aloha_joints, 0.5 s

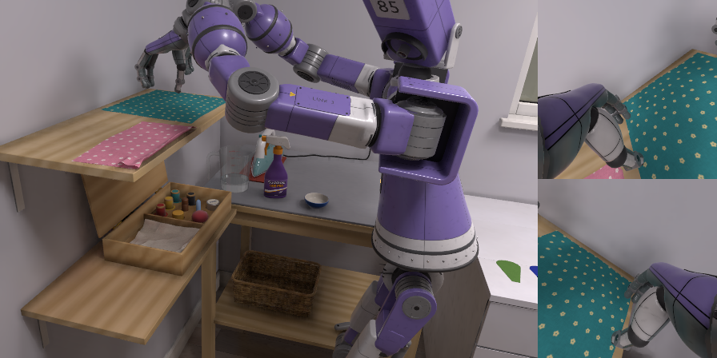R joints 101 31 -57 81 55 -94 41, 586 -157 445, 8 0 -100, 100 -4 8, 57, tips 15 11 124, 21 83 125, 4 83 125, -13 83 122. L joints 103 18 -60 75 53 -93 44, 591 57 448, 8 0 -100, -100 4 -8, 58, tips 15 -10 124, 21 -83 126, 4 -83 125, -12 -83 122. Torso joints 534. Base. Camera 98 1045 676, 20 -90 -40, -97 -24 6
[1.797, 0.317, -1.040, 1.304, 0.923, -1.631, 0.760, 0.60, 0.015, -0.010, 0.124, 0.021, -0.083, 0.126, 0.004, -0.083, 0.125, -0.012, -0.083, 0.122, 1.761, 0.544, -1.003, 1.419, 0.963, -1.645, 0.715, 0.60, 0.015, 0.011, 0.124, 0.021, 0.083, 0.125, 0.004, 0.083, 0.125, -0.013, 0.083, 0.122, 0.534, 0.000, 0.000, 0.000]

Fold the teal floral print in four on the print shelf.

[1.765, 0.241, -1.057, 1.083, 0.917, -1.526, 0.646, 0.60, 0.015, -0.010, 0.124, 0.021, -0.083, 0.126, 0.004, -0.083, 0.125, -0.012, -0.084, 0.122, 1.740, 0.481, -1.045, 1.242, 0.961, -1.573, 0.652, 0.60, 0.015, 0.011, 0.124, 0.021, 0.082, 0.125, 0.004, 0.083, 0.125, -0.013, 0.083, 0.122, 0.534, 0.000, 0.000, 0.000]
